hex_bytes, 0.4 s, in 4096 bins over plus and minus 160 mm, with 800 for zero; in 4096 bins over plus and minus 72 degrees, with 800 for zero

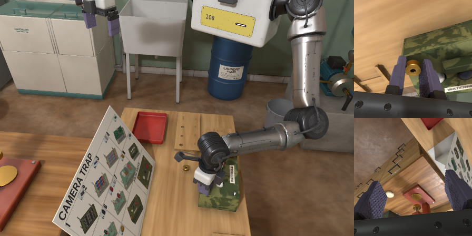R -233 331 872, 0 100 0, 84 0 -55, 94. L 123 708 530, -1 100 0, 57 0 82, 24. Base. Camera 803, 3 63 78, 100 -4 0

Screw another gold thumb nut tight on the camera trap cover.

8008008008008008000008047F57FE7FE801A0BD43800800800
